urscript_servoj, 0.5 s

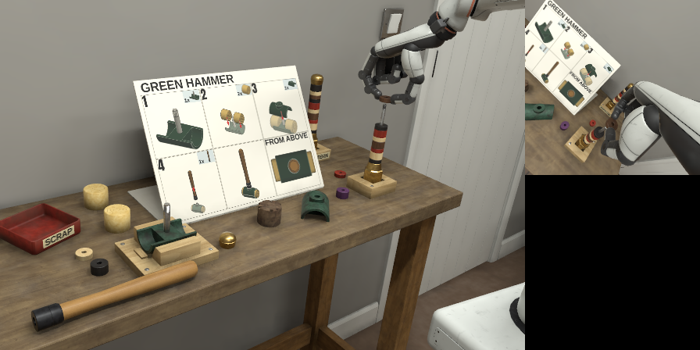R joints 9 -7 108 13 54 -58, 589 14 220, 5 2 -100, 93 37 5, 11, tips 25 42 154, 26 87 156, 9 63 91, -14 60 81, -31 59 74. Torso joints 430. Base. Camera -366 848 561, 80 -44 -41, -45 -89 7
servoj([0.1511, -0.1239, 1.8904, 0.2198, 0.9439, -1.0136])
rq_move(234)
set_thumb([0.025, 0.042, 0.154])
set_index([0.026, 0.087, 0.156])
set_middle([0.009, 0.063, 0.091])
set_ring([-0.014, 0.060, 0.081])
set_little([-0.031, 0.059, 0.074])
set_torso([0.430])
set_base([0.000, 0.000, 0.0000])

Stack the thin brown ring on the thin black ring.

servoj([0.1503, -0.1215, 1.8983, 0.2282, 0.9322, -1.0161])
rq_move(255)
set_thumb([0.025, 0.045, 0.153])
set_index([0.026, 0.083, 0.155])
set_little([-0.030, 0.059, 0.074])
